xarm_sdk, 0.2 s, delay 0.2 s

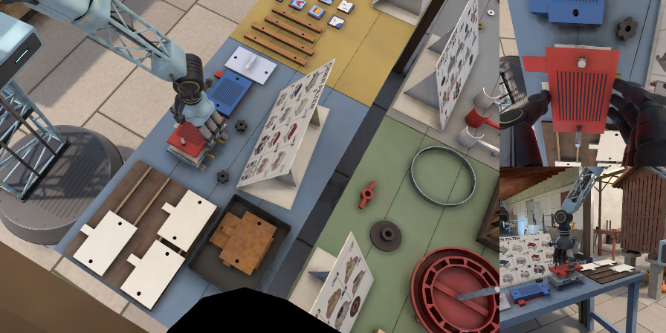R 696 247 100, -1 0 -100, 100 -8 -1, 104, tips 0 -69 176, 30 59 178, 0 59 178, -30 59 178. Base. Camera 1105 -264 1222, -16 38 -91, 89 45 3
arm.set_servo_cartesian([695.6, 246.8, 100.4, -179.7, 0.3, 85.4])
arm.set_gripper_position(581)
arm.move_thumb(0.0, -68.7, 176.4)
arm.move_index(30.3, 58.7, 178.3)
arm.move_middle(0.0, 58.7, 178.2)
arm.move_ring(-30.3, 58.8, 178.2)
base.move(0.0, 0.0, 0.0)

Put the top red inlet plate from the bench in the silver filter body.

arm.set_servo_cartesian([694.9, 246.7, 67.8, -179.8, 0.2, 85.4])
arm.set_gripper_position(501)
arm.move_thumb(0.0, -43.4, 176.4)
arm.move_index(30.3, 44.9, 178.1)
arm.move_middle(0.0, 45.6, 178.2)
arm.move_ring(-30.3, 45.6, 178.2)
